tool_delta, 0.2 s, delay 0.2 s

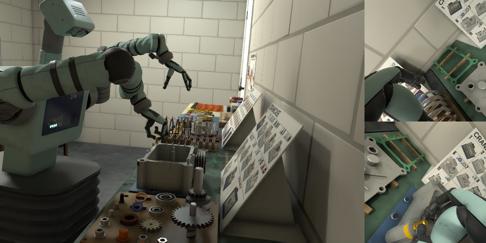R -71 277 1105, 0 100 -1, 98 0 -20, 2, tips 15 28 90, 17 46 93, 6 37 53. L -17 109 1353, 0 100 0, -99 0 12, 81, tips 13 10 103, 18 -89 104, 3 -90 105. Camera 1241, 1 18 98, 100 -6 0

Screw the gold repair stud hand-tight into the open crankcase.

R502499500501501398507t500494500i498508499m500500501 L500499500500500500500
